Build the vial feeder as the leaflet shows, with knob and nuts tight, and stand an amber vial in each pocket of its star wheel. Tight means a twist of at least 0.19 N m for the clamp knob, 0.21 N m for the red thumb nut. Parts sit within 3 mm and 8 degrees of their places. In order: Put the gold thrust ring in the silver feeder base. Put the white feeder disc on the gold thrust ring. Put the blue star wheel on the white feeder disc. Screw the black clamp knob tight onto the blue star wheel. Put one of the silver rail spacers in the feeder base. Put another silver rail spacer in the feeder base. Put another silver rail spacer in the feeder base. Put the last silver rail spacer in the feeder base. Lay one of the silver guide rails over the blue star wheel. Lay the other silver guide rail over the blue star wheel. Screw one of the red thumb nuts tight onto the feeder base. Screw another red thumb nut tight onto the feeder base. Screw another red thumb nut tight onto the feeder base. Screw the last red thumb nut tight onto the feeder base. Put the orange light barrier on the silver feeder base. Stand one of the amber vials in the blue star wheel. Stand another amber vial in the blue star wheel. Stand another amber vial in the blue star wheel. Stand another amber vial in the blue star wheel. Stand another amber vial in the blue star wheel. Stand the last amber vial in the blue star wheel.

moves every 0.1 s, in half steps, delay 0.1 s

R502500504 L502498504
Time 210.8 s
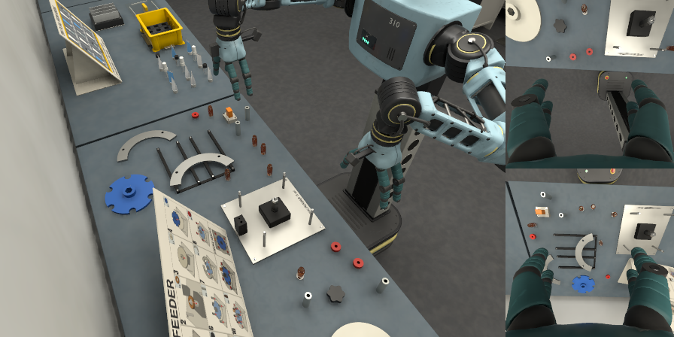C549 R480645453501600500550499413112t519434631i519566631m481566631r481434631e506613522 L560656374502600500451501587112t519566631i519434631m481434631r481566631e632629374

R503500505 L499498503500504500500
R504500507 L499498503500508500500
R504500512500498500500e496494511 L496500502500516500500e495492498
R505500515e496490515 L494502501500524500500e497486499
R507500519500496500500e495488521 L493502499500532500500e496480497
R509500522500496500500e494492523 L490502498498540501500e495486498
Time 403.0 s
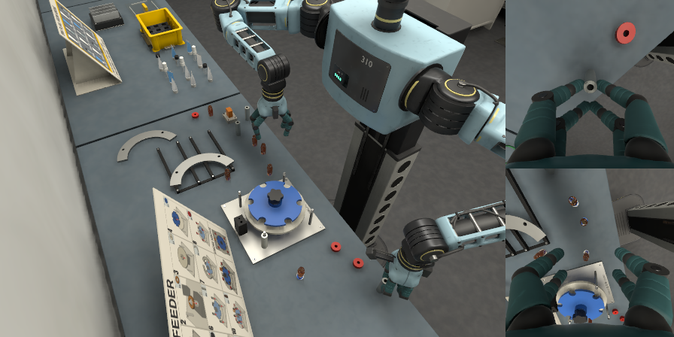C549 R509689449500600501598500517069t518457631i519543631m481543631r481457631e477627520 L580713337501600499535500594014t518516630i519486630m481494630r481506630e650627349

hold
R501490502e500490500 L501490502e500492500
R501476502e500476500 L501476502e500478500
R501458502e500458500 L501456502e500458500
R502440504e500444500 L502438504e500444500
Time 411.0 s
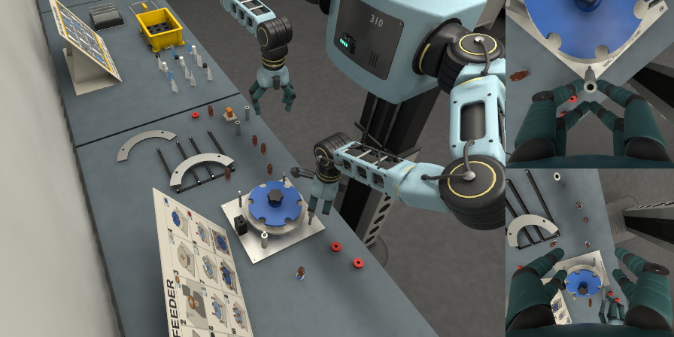C549 R509664449500600501598500517069t518457631i519543631m481543631r481457631e477602520 L540700386501600500535499594013t518515631i519486630m481494630r481506630e583610331

L503514501
L503514501
L503514501
L501514502
L501514502
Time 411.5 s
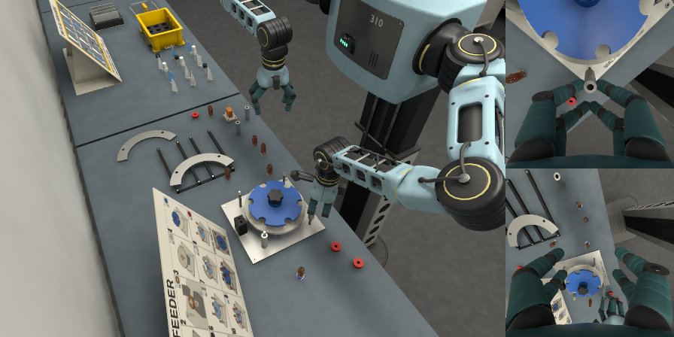C549 R509664449500600501598500517069t518457631i519543631m481543631r481457631e477602520 L540703386501600500535499594013t518515631i519486630m481494630r481506630e583611331

L501514502
L503514501
L502514499
L502514499
L502514499
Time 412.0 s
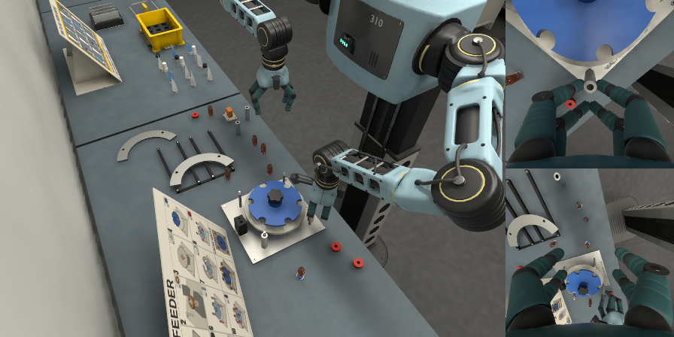C549 R509664449500600501598500517069t518457631i519543631m481543631r481457631e477602520 L540706386501600500535499594013t518515631i519486630m481494630r481506630e582613332

L503514501
L503514501e493502504
L503514501
L503514501
L505512502
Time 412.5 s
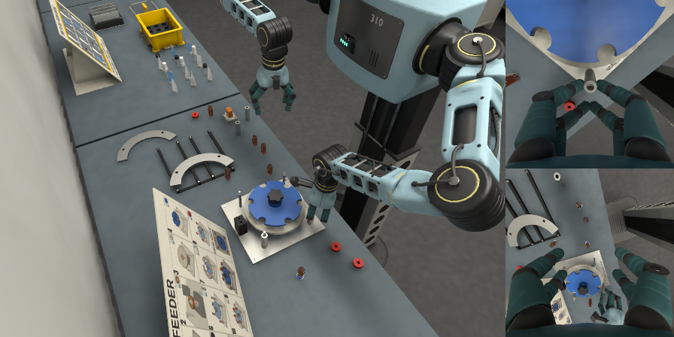C549 R509664449500600501598500517069t518457631i519543631m481543631r481457631e477602520 L540709386501600500535499594013t518515631i519486630m481494630r481506630e581614332

L504510503
L503508501
L501506502
L501506502
hold
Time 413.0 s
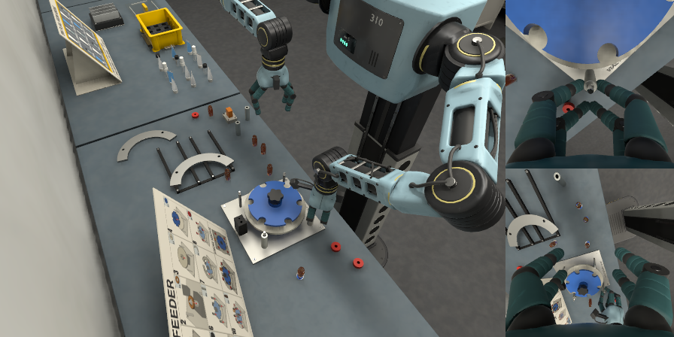C549 R509664449500600501598500517069t518457631i519543631m481543631r481457631e477602520 L540711386501600500535499594013t518515631i519486630m481494630r481506630e581615333

L501506502
L503506501
L503506501
L501500502
L503498501
hold
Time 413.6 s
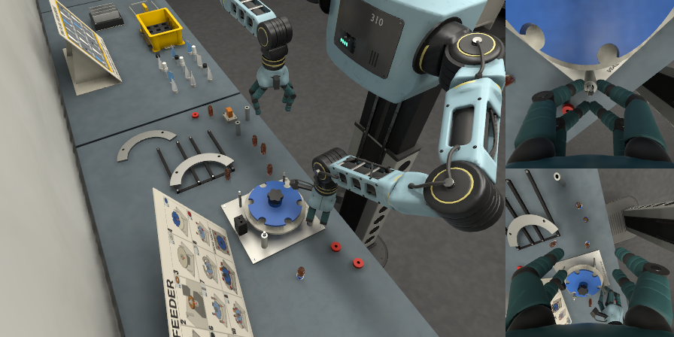C549 R509664450500600501598500517069t518457631i519543631m481543631r481457631e477602520 L540711386500600500535500594012t518515631i519486630m481494630r481506630e580615333

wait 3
Lt500495499i500509497
Lt500498500i500504499m500504499r500496499
Lt500501500i500499500m500499500r500501500
Lt500502500i500498500m500497500r500503500
Lt500504500i500496500m500496500r500504500
Lt500512500i500488500m500483500r500516500
Li500488500m500483500r500517500
Lt500506500i500493500r500514500
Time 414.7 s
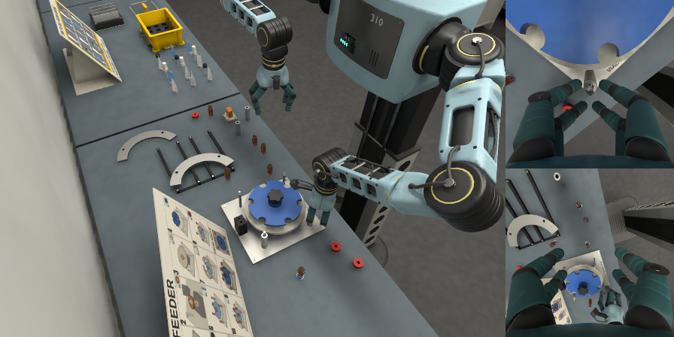C549 R509664449500600501598500517069t518457631i519543631m481543631r481457631e477602520 L540711386500600500535499594022t518520631i519482631m481489631r481511631e581615333

Lm500492500
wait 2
Lr500501500
hold
L501494502
L501484502
L501472502
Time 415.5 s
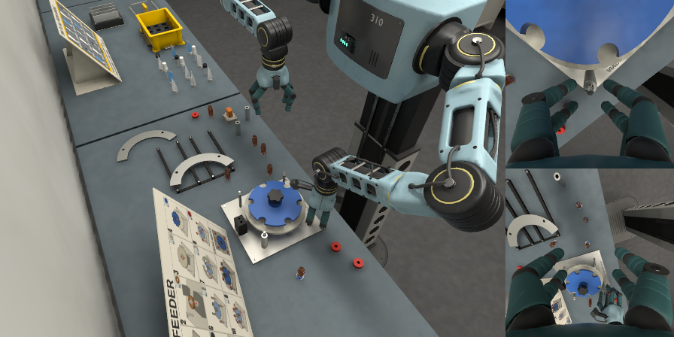C549 R509664449500600501598500517069t518457631i519543631m481543631r481457631e477602520 L540711386500600500535499594036t518526631i519474631m481474631r481526631e581615333

L502464499497502499500
L502458499
L502454499
L502454499
L502454499
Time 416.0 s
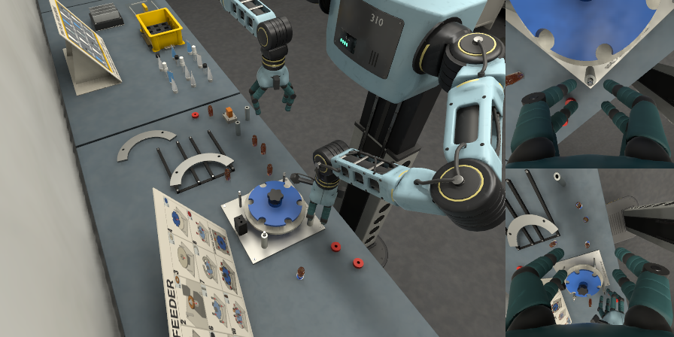C549 R509664449500600501598500517069t518457631i519543631m481543631r481457631e477602520 L540705386501600499536500593036t518526631i519474631m481474631r481526631e582612332

L500458500
L501464502497500499500
L502476504
hold
hold
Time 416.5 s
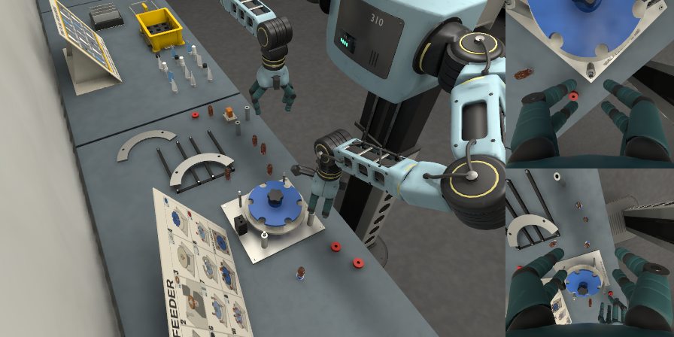C549 R509664449500600501598500517069t518457631i519543631m481543631r481457631e477602520 L540697386501600499536501593036t518526631i519474631m481474631r481526631e583609331

L501498502
hold
hold
R500502504500494500500t500508500i500492500m500493500r500508500 L504494498500502500500
R498508505500488500500t500513500i500488500m500488500r500512500 L504488494500504500500
R494516510500480500500t500512500i500488500r500512500 L505478488500508500500e514480493
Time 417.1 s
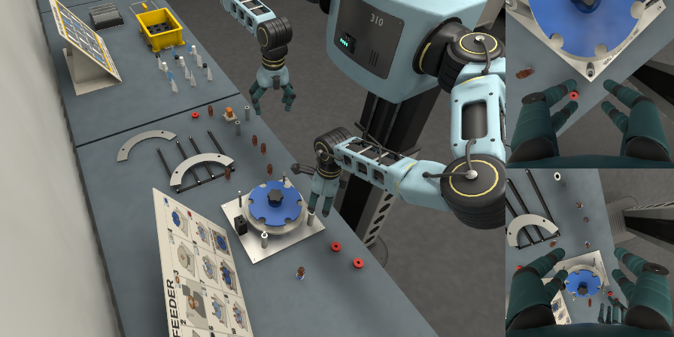C549 R509664450500600501598500519063t518460631i519540631m481541631r481460631e477602520 L540696386501600498536501593036t518526631i519474631m481474631r481526631e583609331

R489522510500472500500t500512500i500488500m500488500r500512500 L505472484500510500500e520474490
R485528514500464500500t500502500i500497500m500497500r500503500 L507464479500514500500
R481532516500458500500t500507499i500489498m500489498r500511498 L508460476502516499500
R480536519500454500500t500502500i500498500m500497500r500503500 L509460473502518499500
R481536521500452500500t500508499i500489498m500488498r500511498 L506464472502518499500
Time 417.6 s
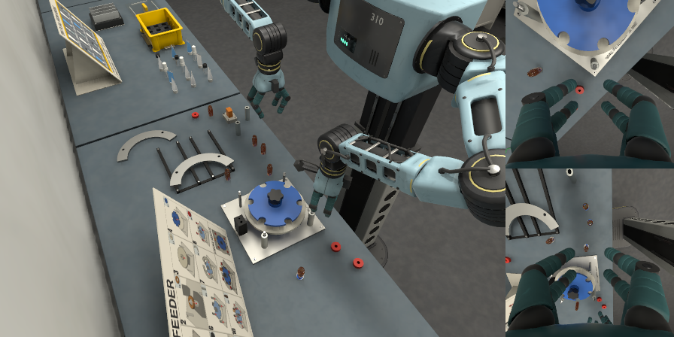C549 R506669452500600501592499539036t518473631i519526630m481527631r481473630e478603523 L541690382501600499544501590036t518526631i519474631m481474631r481526631e587605329

R481536521500452500500t500499501i500501501m500500501r500499501 L507470474500518500500
R481536521500452500500t500505499i500492498m500491498r500508498 L508476476500518500500
R480536519500452500500t500498501i500503501m500503501r500497501 L509482478500518500500
R480536519498452501500 L509488478500518500500
R480534522498452501500 L507492479500518500500
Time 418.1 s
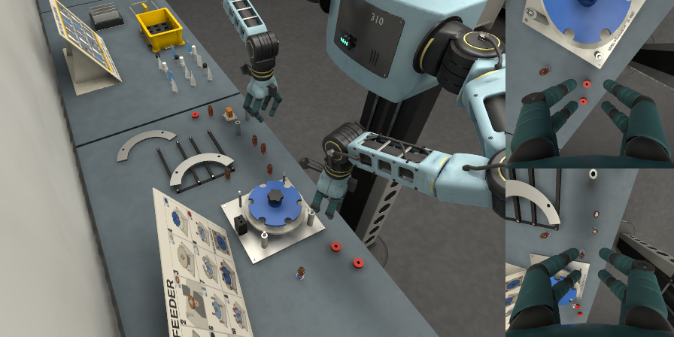C549 R503676456500600502574499567028t518477631i519521630m481521630r481478630e480604528 L542685377501600499555500584036t518526631i519474631m481474631r481526631e594601328

R479532524498452501500 L507494479500518500500
R480528532500452500500 L507496479500518500500
R481522539500452500500 L507498479500518500500
R481520543501452502500 L509498478498518501500
R483518547501452502500 L510496479498518501500
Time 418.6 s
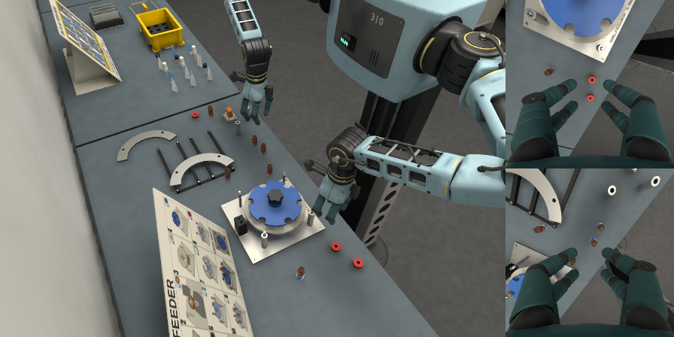C549 R499682462500600501549499587033t518475631i519524631m481525631r481475631e484605534 L543684373501600500565500576036t518526631i519474631m481474631r481526631e599600328

R481516547501452502500 L510494479498520501500
R482514549500452500500 L509494478499520498500
R481514550500452500500 L509496478499518498500
R481516550500452500500 L508498476500518500500
R481516550500452500500 L509500478500518500500
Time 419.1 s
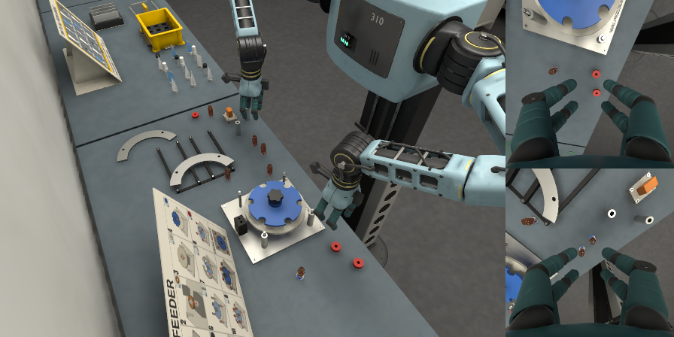C549 R495686471499600501518499598033t518475631i519524631m481525631r481475631e489603543 L545683368501600499574500567036t518526631i519474631m481474631r481526631e604599328

R482514549500452500500 L509500478500518500500
R481512547501452502500 L509500478500518500500
R480512548501452502500 L507498479500518500500
R479514551501452502500 L507498479500518500500
R479516551500452500500 L508498480500518500500
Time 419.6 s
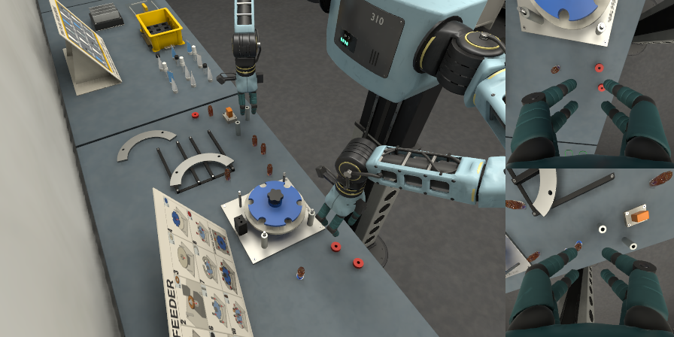C549 R491688481499600501485499599033t518475631i519524631m481525631r481475631e496602550 L546683364500600499582500558036t518526631i519474631m481474631r481526631e608599328

R479516551500452500500 L508498480498518501500
R481514550500452500500 L508498480498520501500
R484512548500452500500 L507498479500520500500
R491510549500452500500 L509498478500518500500
R502510548500452500500 L509498478500518500500
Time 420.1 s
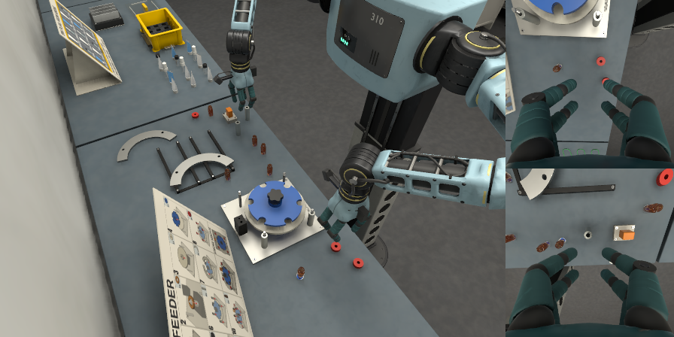C549 R487691491499600500454500589033t518475631i519524631m481525631r481475631e503600556 L547683360500600499589500546036t518526631i519474631m481474631r481526631e612599329

R509510549501452502500e545496527 L507498479500518500500
R515510548501452502500 L507496479500518500500e512496501
R515510548501452502500 L507496479500518500500
R515510548500452500500 L508496476498518501500
R513512547500452500500 L509498478500518500500
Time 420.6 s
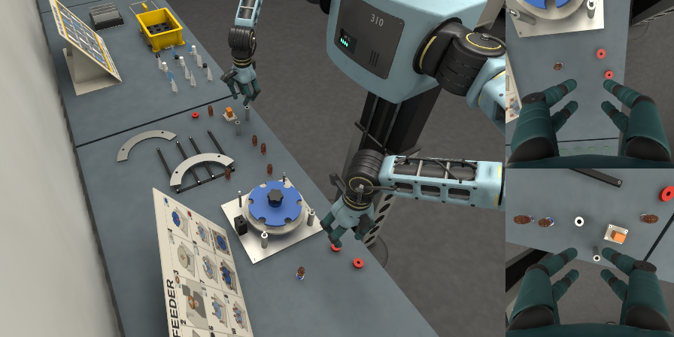C549 R488694501499600500428499569033t518475631i519524631m481525631r481475631e512598561 L548682355500600499594500535036t518526631i519474631m481474631r481526631e615598329

R513512547500452500500e540492518 L507500479500518500500
R515512548500452500500e540492518 L508500480500518500500
R515516544500456500500e533494512 L508500480500518500500
R514522538500462500500 L506498481498516501500
R510534524500472500500 L505498484497514499500
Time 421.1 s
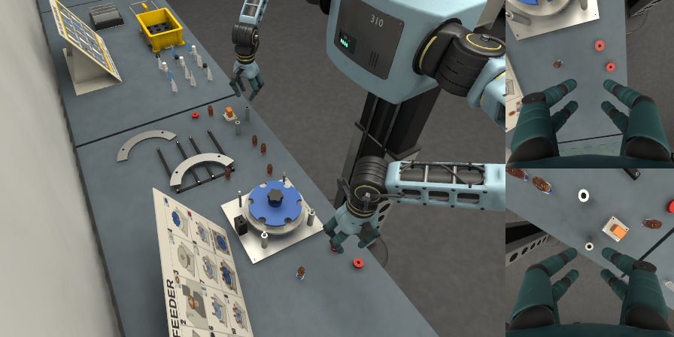C549 R490696510499600499409499542033t518475631i519524631m481525631r481475631e520596564 L550682351500600499597500523036t518526631i519474631m481474631r481526631e618599330

R505542515500480500500 L504498487499512498500
R502542508502486499500
R502536504 L504498494500506500500
R501522502
R503512501
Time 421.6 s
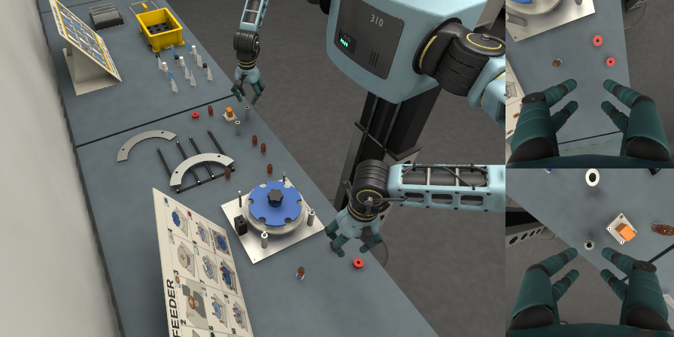C549 R491704513500600499405500531033t518475631i519524631m481525631r481475631e517597563 L550682349500600499599500517036t518526631i519474631m481474631r481526631e619598330

hold
hold
hold
hold
hold
hold
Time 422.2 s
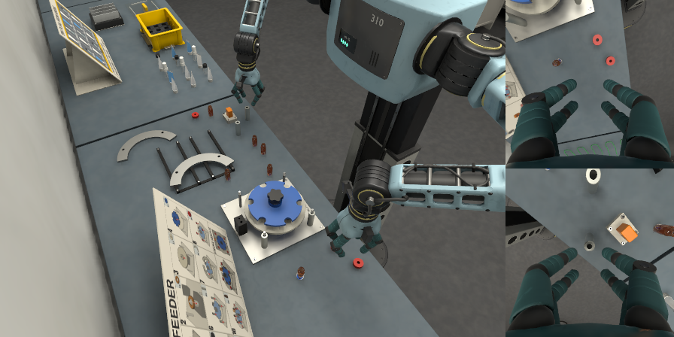C549 R491705513500600500405500531033t518475631i519524631m481525631r481475631e516598562 L550682348500600499599500516036t518526631i519474631m481474631r481526631e619598330

R502498499
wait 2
R502508499
R504516498
R502524499
R500526500
R499526503
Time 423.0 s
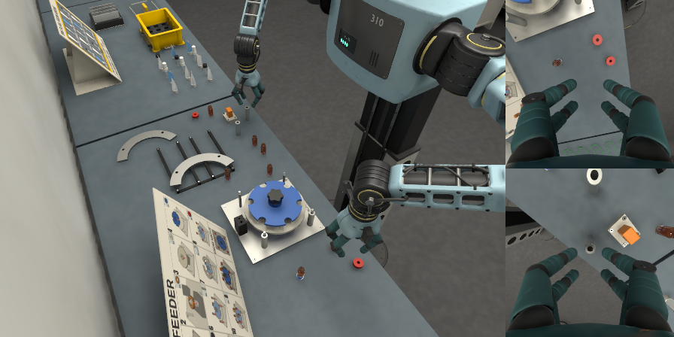C549 R491707512500600499405500531033t518475631i519524631m481525631r481475631e514598562 L550682348500600499599500516036t518526631i519474631m481474631r481526631e619598330

R501524502
R503520501
R504516500
hold
hold
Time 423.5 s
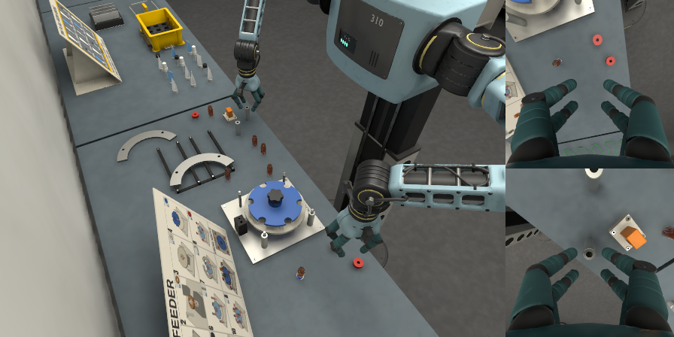C549 R491711512500600500405500531033t518475631i519524631m481525631r481475631e510600560 L550682348500600499599500516036t518526631i519474631m481474631r481526631e619598330

hold
hold
Rt500506500i500495500m500494500r500505500
R501500502
Rt500506500
Rt500506500i500495500m500494500r500505500
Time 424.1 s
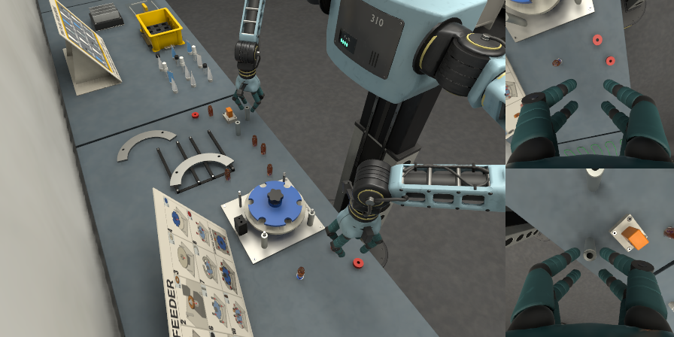C549 R491712513499600500405500531024t518480631i519521631m481520631r481479631e510600560 L550682348500600499599500516036t518526631i519474631m481474631r481526631e619598330

Rt500506500i500495500m500494500r500505500
Rt500506500m500494500
Rt500506500i500495500m500494500r500505500
Rt500501499i500501500m500494500r500505500
Rm500494500
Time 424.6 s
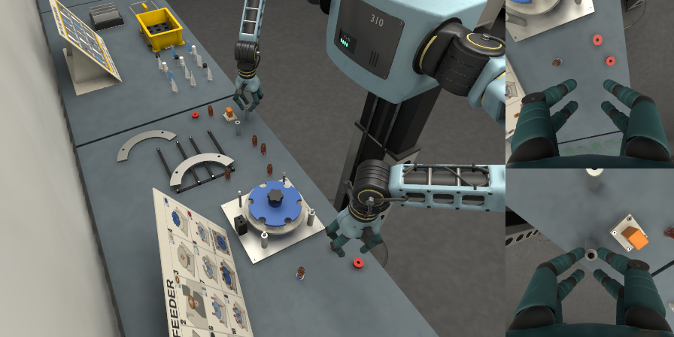C549 R491712513500600500405500531014t518487632i519517632m481513631r481485631e510600560 L550682348500600499599500516036t518526631i519474631m481474631r481526631e619598330

Ri500500499m500494499r500505500
Rm500494500r500505500
Ri500499500r500505500
Rr500505500
Rr500505500
Rt500502500i500496499m500496498r500503499
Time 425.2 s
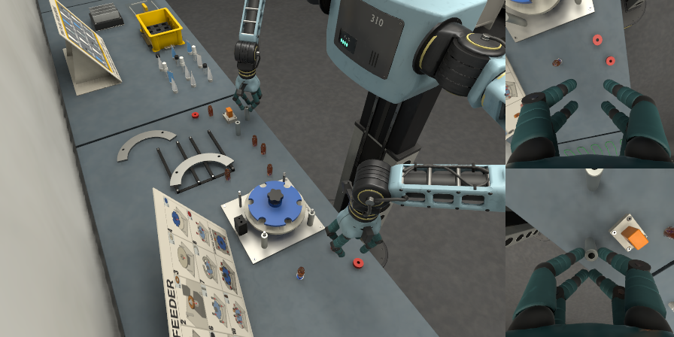C549 R491712513499600500405500531016t518486631i519519631m481506632r481492631e510600560 L550682348500600499599500516036t518526631i519474631m481474631r481526631e619598330

Rt500505498i500491497m500491495r500507496
Rt500506498i500489496m500489494r500509495
Rt500507498m500489495r500510495
Rt500506498
hold
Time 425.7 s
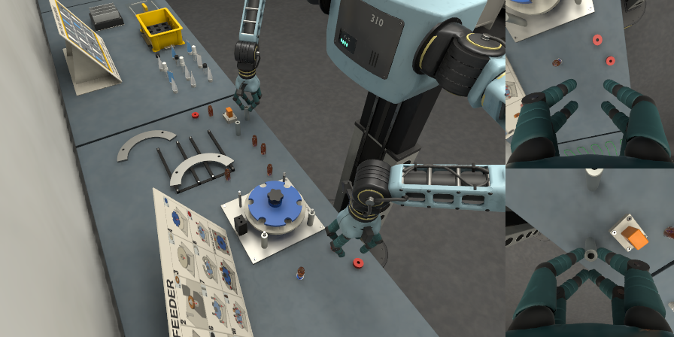C549 R491712513500600500405500531013t518487631i519517631m481504631r481493631e510600560 L550682348500600499599500516036t518526631i519474631m481474631r481526631e619598330

hold
R500488500
R500476500
R501458502498500501500
R503442501
R502424499
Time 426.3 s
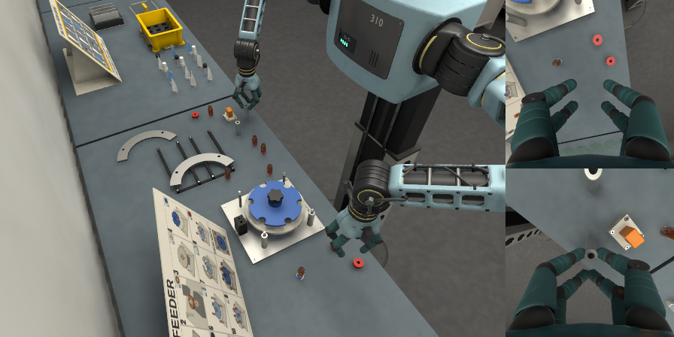C549 R491710513500600500405500531013t518487631i519517631m481504631r481493631e512599561 L550682348500600499599500516036t518526631i519474631m481474631r481526631e619598330

R499416494
R494420479
R488432459
R487448439
R491460424
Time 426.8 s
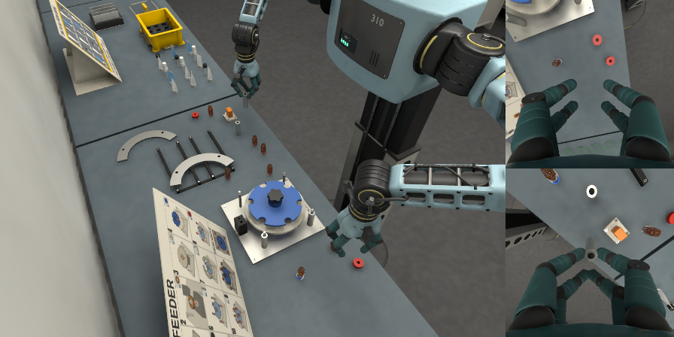C549 R490695510499600499405499531013t518487631i519517631m481504631r481493631e520595564 L550682348500600499599500516036t518526631i519474631m481474631r481526631e619598330

R502474416
R516484411
R526490409
R532492408
R535492409
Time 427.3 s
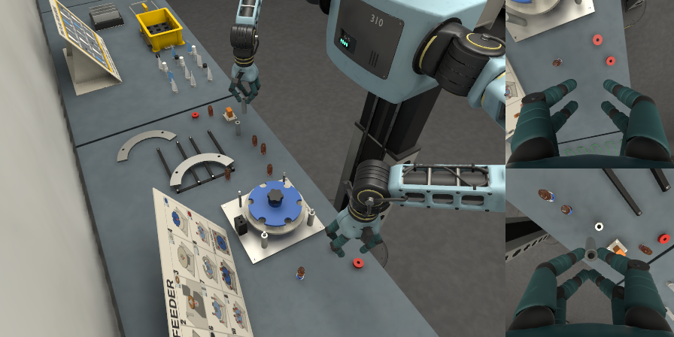C549 R490689494499600499405500531013t518487631i519517631m481504631r481493631e508599559 L550682348500600499599500516036t518526631i519474631m481474631r481526631e619598330

R537494410e422526434
R537494410e422524425
R538496411
R541498412
R543498413
